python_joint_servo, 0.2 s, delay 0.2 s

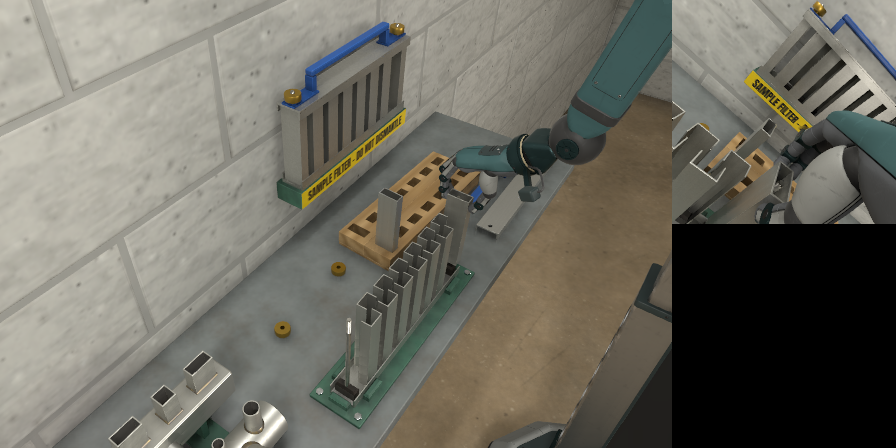R joints 92 27 140 -35 -1, 55 -453 202, -1 -19 -98, -3 -98 19, 37, tips 15 22 124, 21 73 125, 4 74 125. Torso joints 803. Base. Camera 809 -171 844, -60 -44 -67, -59 80 0
arm.servo_j([1.614, 0.467, 2.448, -0.607, -0.010])
arm.gripper.move(0.037)
arm.move_thumb(0.015, 0.022, 0.124)
arm.move_index(0.021, 0.073, 0.125)
arm.move_middle(0.004, 0.074, 0.125)
torso.move(0.803)
base.move(0.000, 0.000, 0.000)

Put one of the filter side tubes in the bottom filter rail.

arm.servo_j([1.616, 0.494, 2.441, -0.625, -0.002])
arm.gripper.move(0.022)
arm.move_thumb(0.017, 0.047, 0.117)
arm.move_index(0.020, 0.057, 0.121)
arm.move_middle(0.004, 0.066, 0.123)
